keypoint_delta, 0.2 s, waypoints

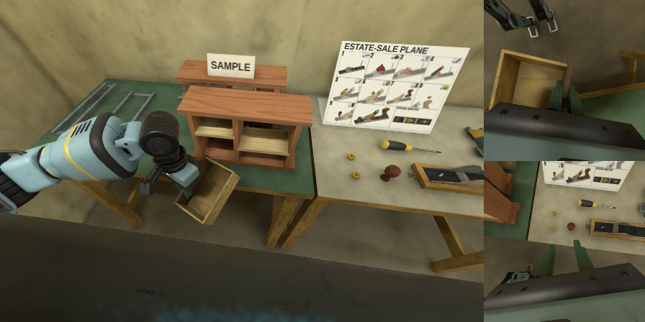R 449 237 230, 0 87 49, 98 -10 18, 36. L -157 471 253, 1 100 -7, -82 5 57, 10. Base. Head 8 53. Camera 541, 0 80 61, 100 0 0

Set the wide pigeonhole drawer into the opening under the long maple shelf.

R500501500499499501499500501 L523502487520499490508498506 B500500500
